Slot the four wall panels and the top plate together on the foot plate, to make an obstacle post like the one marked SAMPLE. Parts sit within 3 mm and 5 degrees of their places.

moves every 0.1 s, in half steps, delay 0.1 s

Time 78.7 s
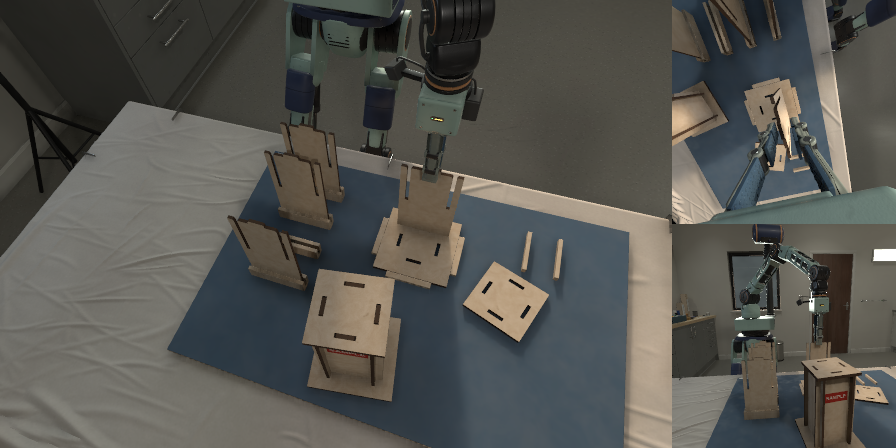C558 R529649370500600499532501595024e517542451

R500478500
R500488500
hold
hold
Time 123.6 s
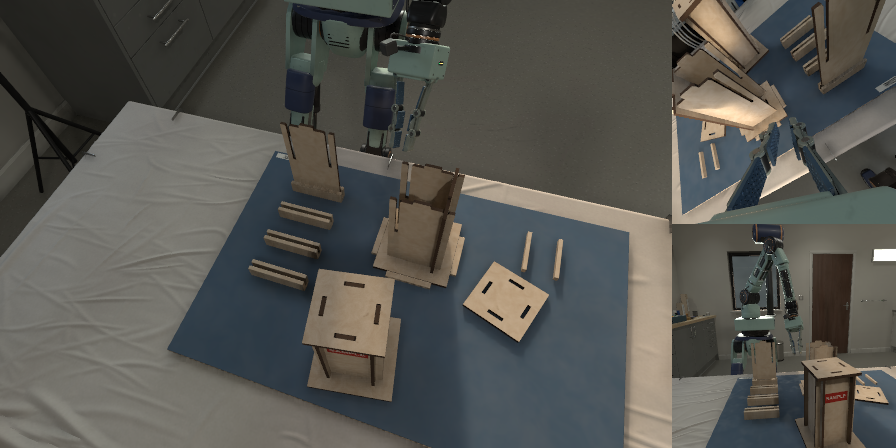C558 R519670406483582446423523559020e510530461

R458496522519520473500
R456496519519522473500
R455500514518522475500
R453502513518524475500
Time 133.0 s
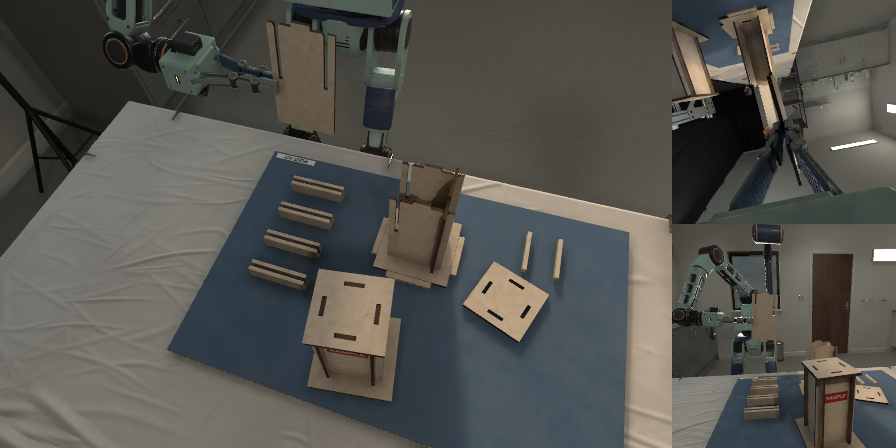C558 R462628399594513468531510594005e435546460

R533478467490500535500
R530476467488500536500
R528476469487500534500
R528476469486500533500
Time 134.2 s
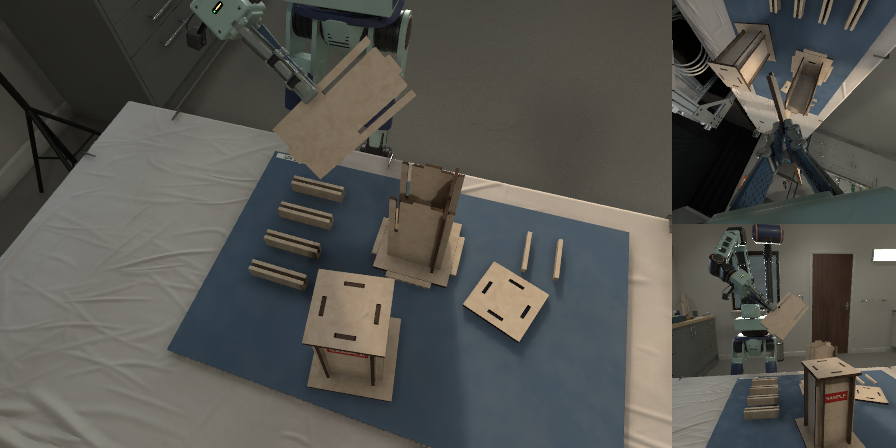C558 R480613378560564452505557582005e469518478

R517480470481504534500
R516482469481502534500
R516486469483502533500
R515488472483504533500
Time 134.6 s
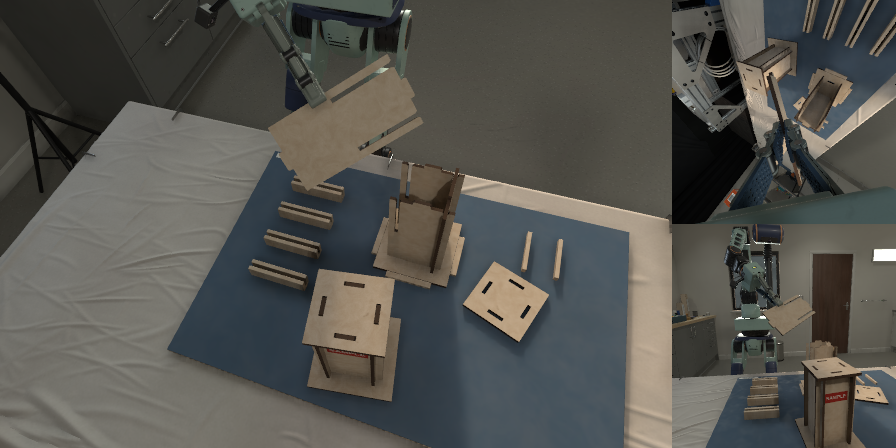C558 R484609371542570442491567574005e476514485

R515488474483504533500
R516490479483504533500
R516492482483504533500
R517494489483504533500
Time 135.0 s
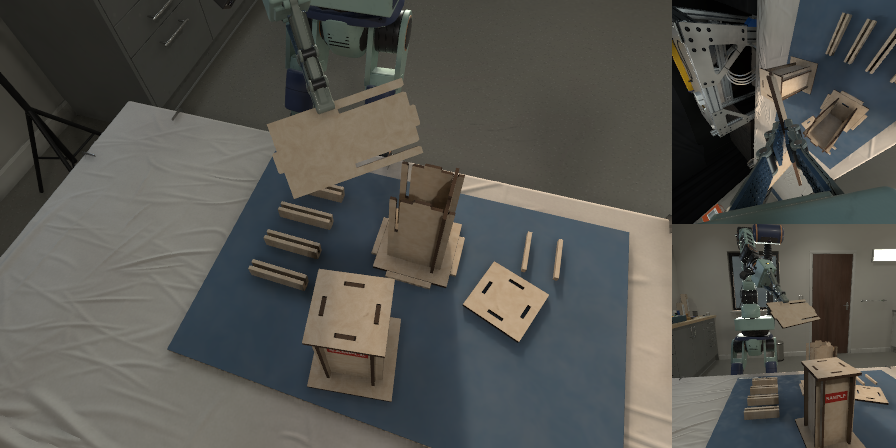C558 R487607366522570432475572565005e481513489

R516494494484504531500
R513494500487504529500
R511494501491502523500e535498510
R511494504491502523500e539500509
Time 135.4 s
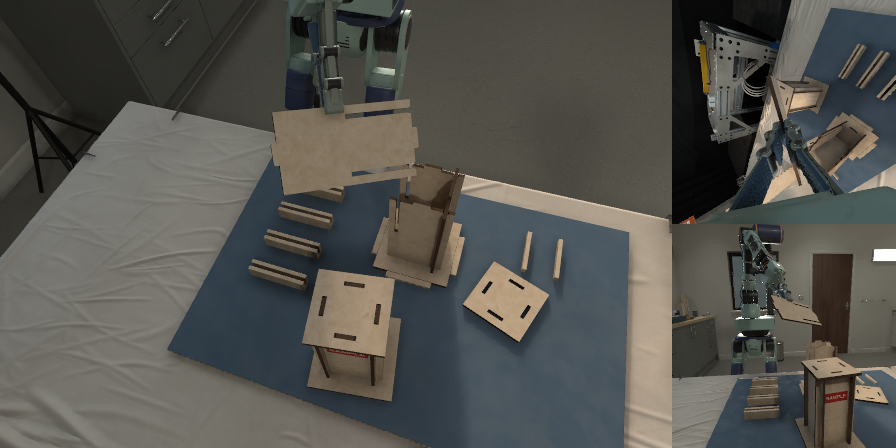C558 R491606365504565424461571558005e486512491

R514494507489502527500e536498512
R516494513487502531500
R513496518487502534500
R514498520488502536500
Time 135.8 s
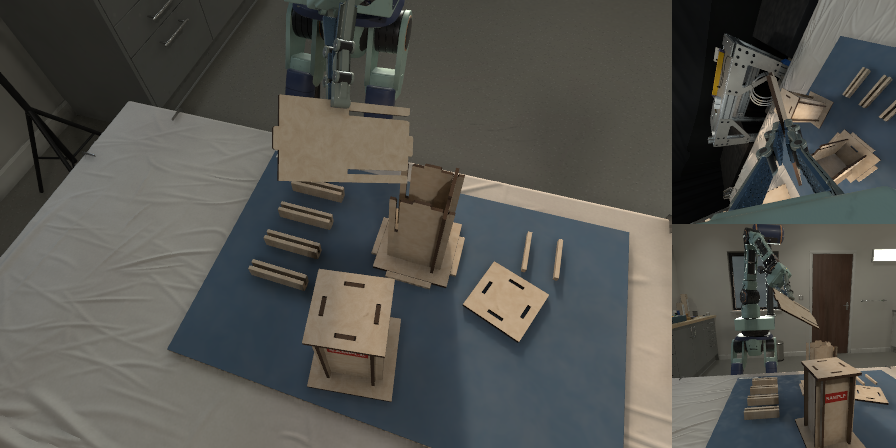C558 R493605367490557419447566553005e492512494

R518498519488502536500
R520502517490502535500
R521506516490500535500
R523508515491498536500
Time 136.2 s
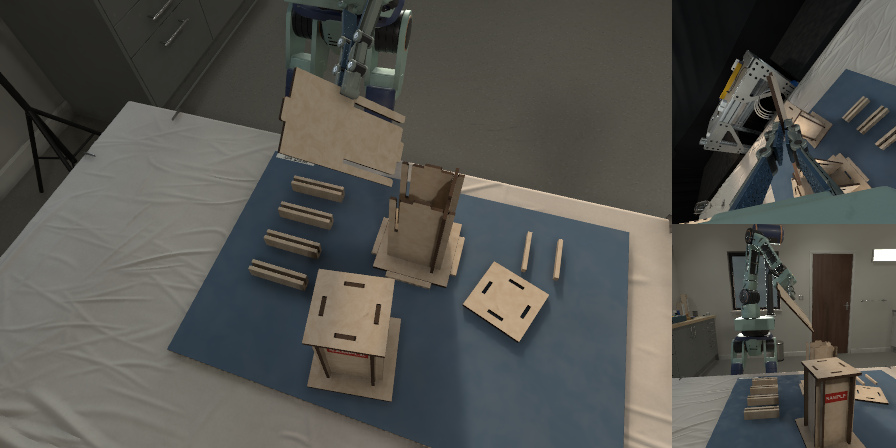C558 R497605372475545414431553549005e497513491

R527510511491498536500
R532512510490498535500
R537514511490496535500
R543516511491496536500
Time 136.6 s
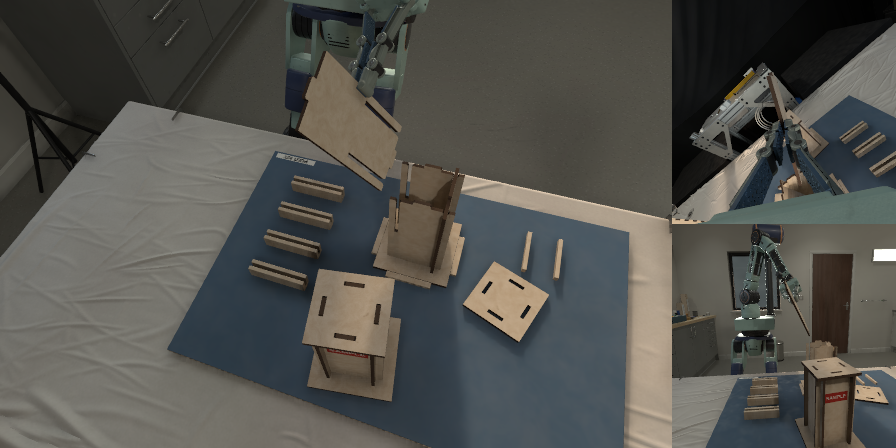C558 R504607374466530411418536544005e507517484

R546518511489496537500e570536465
R550520513488494536500e574542467
R552520516488492536500e572544468
R552520516488492533500e569546474
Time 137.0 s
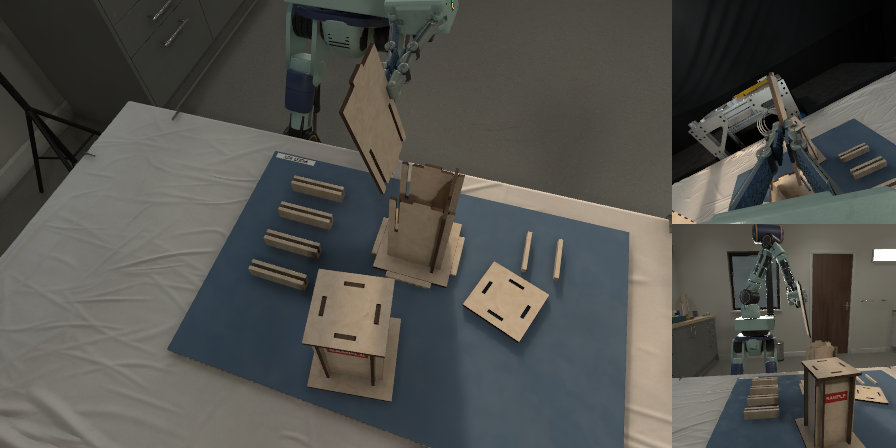C558 R514612377463513408409515538005e522525476

R547518516489492527500
R536514512493494519500
R516506507496496511500
R504502502
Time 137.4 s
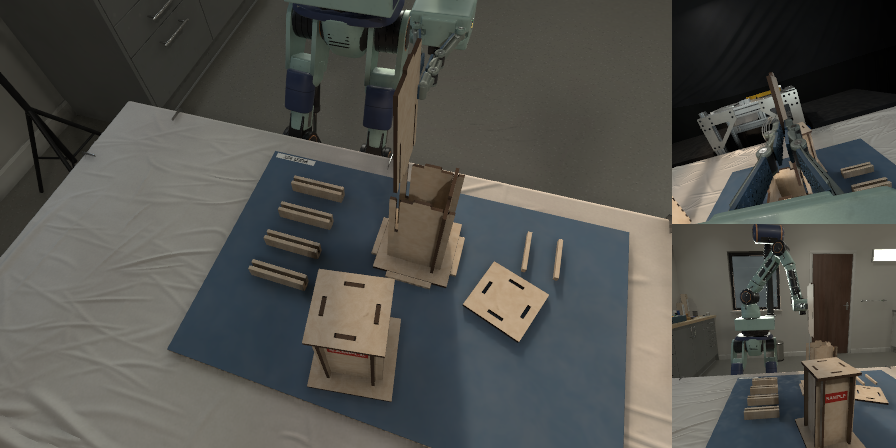C558 R524615380467500406406500533005e532533473

R500500500500500500500
hold
hold
R500504500
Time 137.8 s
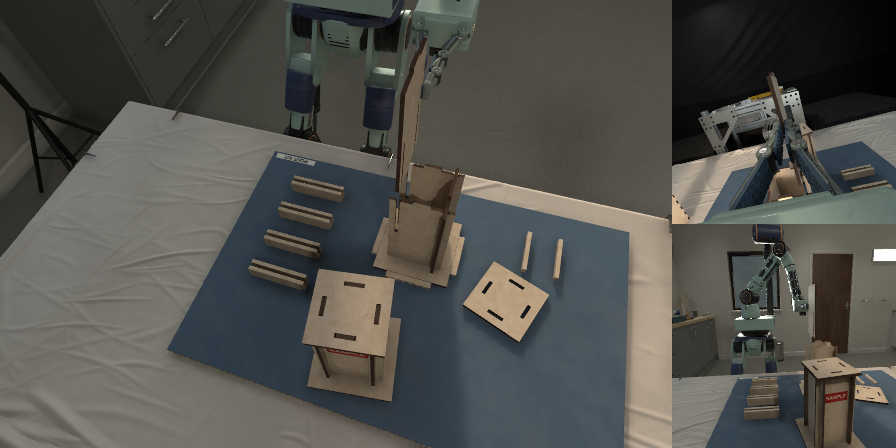C558 R524615380467500406406499533005e532533473

R500510500
R500518500
R499524498
R499526498
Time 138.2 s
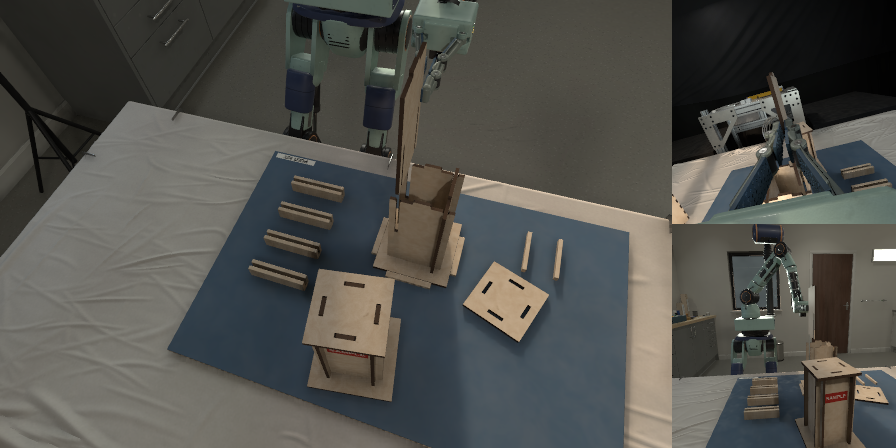C558 R524618380467500406406500533005e534536471

R502526499
R502520499
R500514500
R498508501
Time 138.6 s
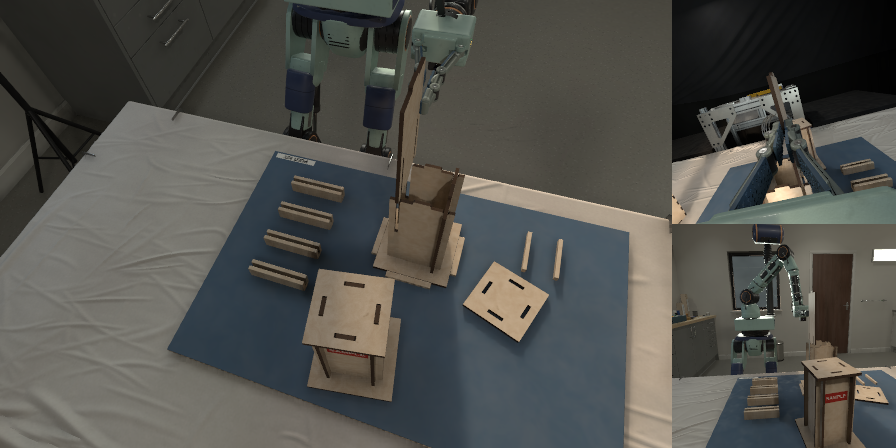C558 R524623380467500406406500533005e536539469

hold
hold
R500498500498500501500
hold
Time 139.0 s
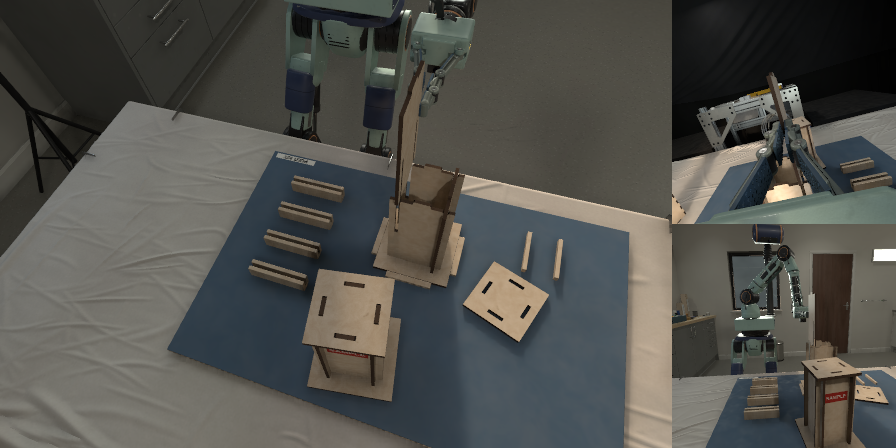C558 R524624380467500406406499533005e537540469

hold
R500500500
R498504501
R500508503501498502500
R500508503
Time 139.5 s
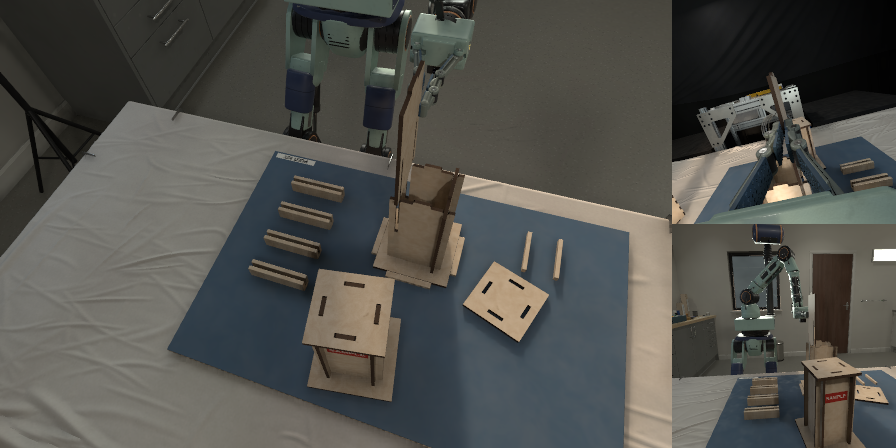C558 R524625380468500405405499532005e537540468

R500506500
R500506500
R500508500
R500508500
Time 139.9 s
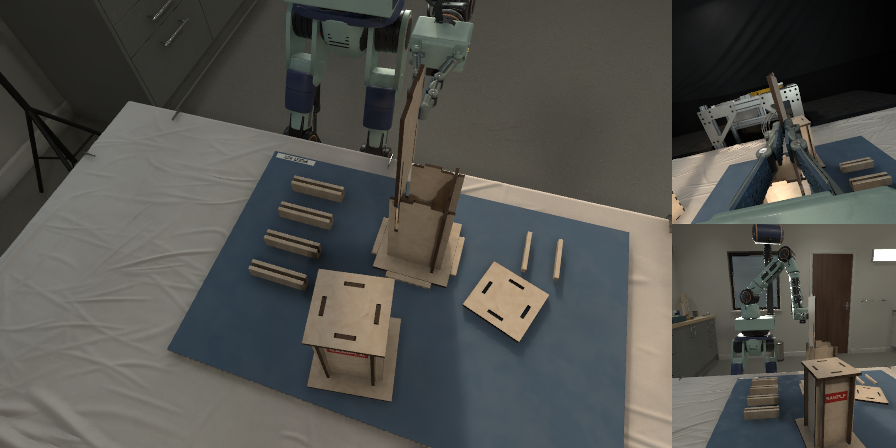C558 R524626381468500405405498532005e538541468

R500506500
R500506500
R500508500
R500510500
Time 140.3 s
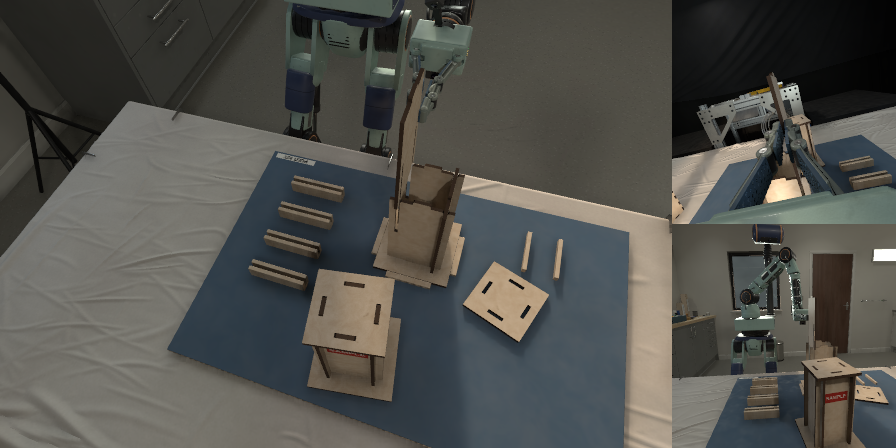C558 R524628381468500405405498532005e539543467

R500510500
R500510500
R500510500
R500510500
